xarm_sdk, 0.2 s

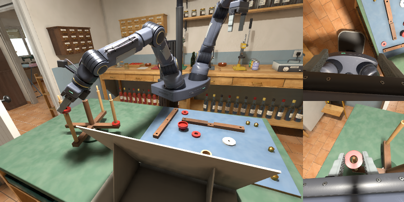R 158 -869 237, -40 -59 -70, -83 56 0, 38. L 378 -8 469, 0 0 -100, 0 -100 0, 110. Base. Camera 766 -880 459, -74 53 -42, 61 79 -7
right.set_servo_cartesian([157.9, -868.9, 237.0, -180.0, -45.7, -123.9])
right.set_gripper_position(291)
left.set_servo_cartesian([377.8, -8.4, 468.9, -179.9, 0.1, 0.0])
left.set_gripper_position(850)
base.move(0.0, 0.0, 0.0)

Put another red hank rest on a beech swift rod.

right.set_servo_cartesian([158.4, -867.5, 235.4, -180.1, -49.3, -123.9])
right.set_gripper_position(217)
left.set_servo_cartesian([377.8, -8.3, 468.9, -180.0, 0.1, 0.0])
